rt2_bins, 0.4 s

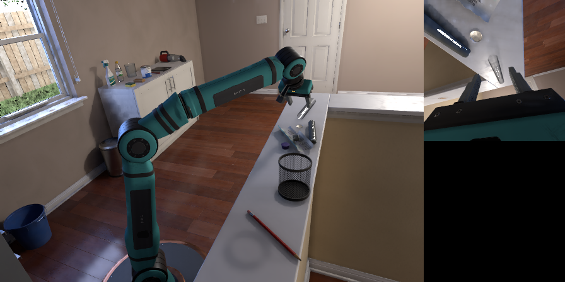R 50 717 1201, -32 46 -82, -82 -57 0, 62. Camera 881 75 1605, -84 27 -47, 36 93 -11

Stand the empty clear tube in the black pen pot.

0 123 136 121 128 128 131 116
